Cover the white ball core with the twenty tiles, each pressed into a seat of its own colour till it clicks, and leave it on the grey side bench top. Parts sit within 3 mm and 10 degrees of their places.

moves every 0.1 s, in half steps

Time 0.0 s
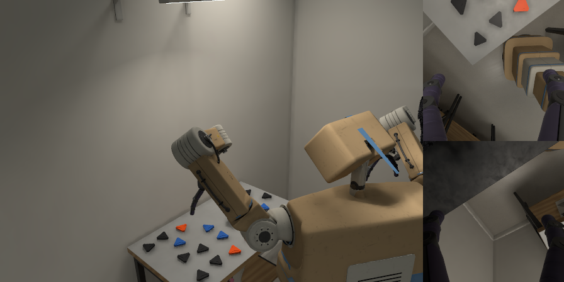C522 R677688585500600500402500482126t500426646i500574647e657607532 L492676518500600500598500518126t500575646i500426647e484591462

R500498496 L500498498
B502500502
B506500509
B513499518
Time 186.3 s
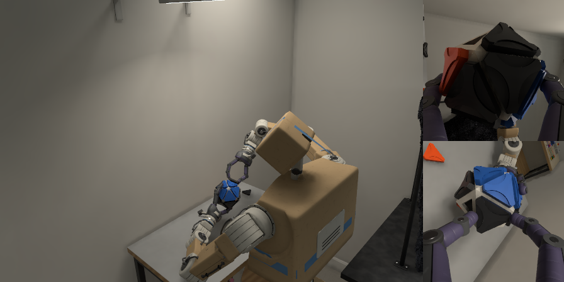C522 R517700618450560437425434496042t500471646i500529646e603657636 L506714603551469580466407486115t500565648i500433648e475720489

R495510487
R495506487
R495506487
R493506487
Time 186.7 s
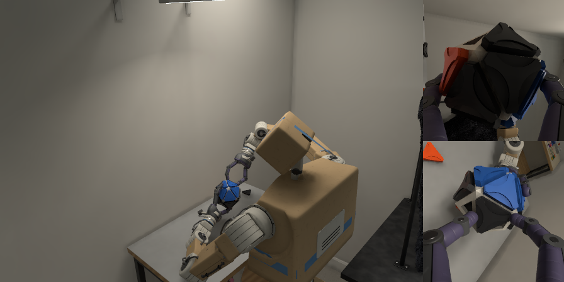C522 R516702616451560437425434496042t500471646i500529646e603659636 L506714603551469580466407486115t500565648i500433648e475720489

R493506487
R493506487
L504492498
hold
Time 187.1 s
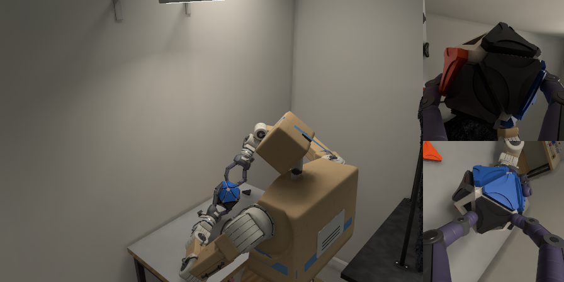C522 R515703616450560437425434496042t500471646i500530646e602660636 L506715602551469580466407486115t500564648i500433648e475720488

R503496494
R506492499
R504492500
hold
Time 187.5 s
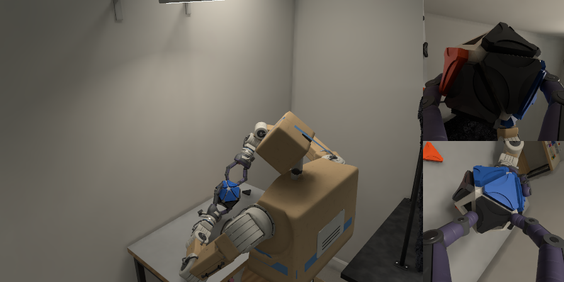C522 R515703616451560437425434496042t500471646i500529646e603659636 L507714603551469580466407486115t500565648i500433648e475720489

hold
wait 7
R502496498t500505499i500493499
R506492503t500501500i500499500
R517486514502498500500t500498500i500502500
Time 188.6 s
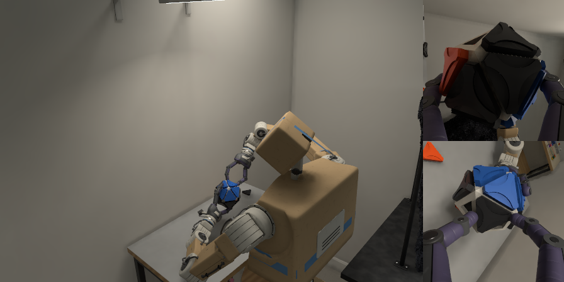C522 R516702617451560437425434495042t500471646i500530646e603658636 L507714603551469580466407486115t500565648i500433648e475720489

R529482525506496503500t500495500i500504500e508474499
R537488532516490504500t500487500i500512500e506464497
R540496537526484505500i500510500e501456492
R540504537530480503500 L500496498495502493500
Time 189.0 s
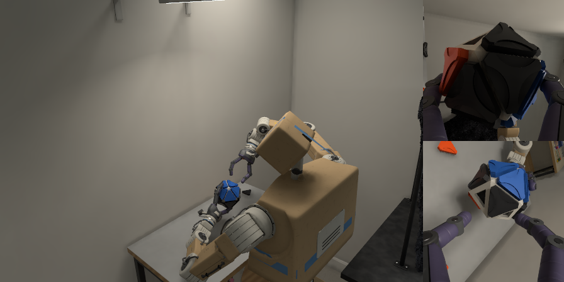C522 R523701624453565440428433484061t500461646i500538646e605652636 L507714603551469580466407486115t500565648i500433648e475720489

R540510535532478503500 L500496498490506485500
R541516533532478503500 L500496496484510476500
R541518531532478501500 L500496496481512472500
R539520530530476501500 L500496498479512470500
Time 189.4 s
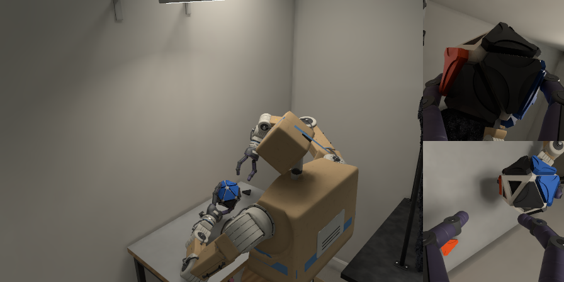C522 R531704633459576449435437458065t500458646i500540646e607646634 L507714603552469580451413498115t500565648i500433648e476720489

R537522528528474501500 L498496498479512470500
R537526530530474499500 L498496496479512468500
R537528528530474499500 L500494496479512468500
R537528526528474499500 L502496496479512470500
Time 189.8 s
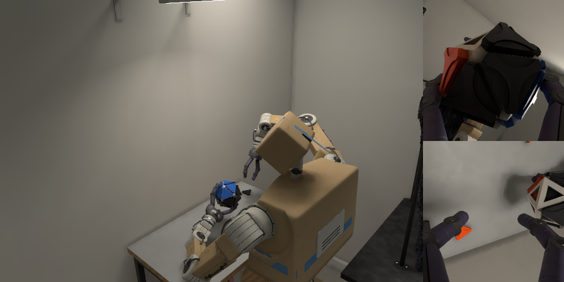C522 R539711640467585459446448434065t500458646i500541646e607643634 L507714603551469580433428516115t500565648i500433648e477721489

R537528528526474497500 L500494498479512470500
R535530528526472497500 L500496498479512470500
R533532526527472495500 L500496498479512468500
R534532524525472495500 L500496496479512470500
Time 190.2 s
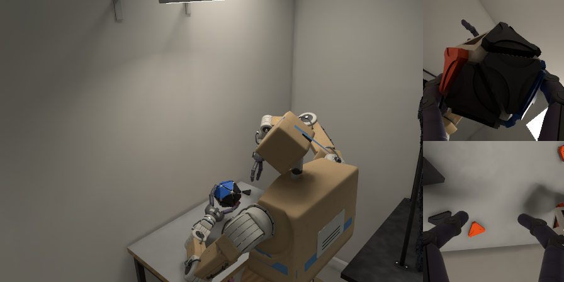C522 R547718647476592470460462416065t500458646i500541646e608641633 L507714603552470580420448532115t500565648i500433648e478722489

R534532524525472495500 L500494496479512470500
R534536524525470495500 L500494498477512467500
R532536524523470492500e489518505 L500496498479512468500
R530538523521470490500e487526507 L500496498479512470500
